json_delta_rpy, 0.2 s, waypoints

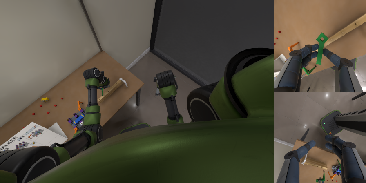R 316 -247 319, -13 2 -99, -88 45 12, 25, tips 0 -22 146, 12 21 147, -12 21 147. L 528 129 189, 16 29 -94, -21 -92 -32, 8, tips 0 13 145, 12 -11 146, -12 -12 146. Base. Camera 87 -18 1006, 36 -12 -93, -32 -95 0

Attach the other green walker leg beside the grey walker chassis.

{"right": {"position": {"x": 0.0, "y": -0.1, "z": 0.0}, "rotation": {"roll": -0.1, "pitch": 0.0, "yaw": 0.0}, "thumb": {"thumb_x": 0.0, "thumb_y": -0.4, "thumb_z": -0.5}, "index": {"index_x": 0.0, "index_y": -0.1, "index_z": 0.2}, "middle": {"middle_x": 0.0, "middle_y": -0.1, "middle_z": 0.2}}, "left": {"position": {"x": -26.1, "y": 80.6, "z": 3.9}, "rotation": {"roll": 8.2, "pitch": 1.3, "yaw": -19.4}, "grip": 0.00, "thumb": {"thumb_x": 0.0, "thumb_y": -8.5, "thumb_z": -2.7}, "index": {"index_x": 0.0, "index_y": 7.4, "index_z": -3.1}, "middle": {"middle_x": 0.0, "middle_y": 5.5, "middle_z": -2.2}}, "base": {"forward": 0.0, "left": -0.1, "turn_left": 0.0}}
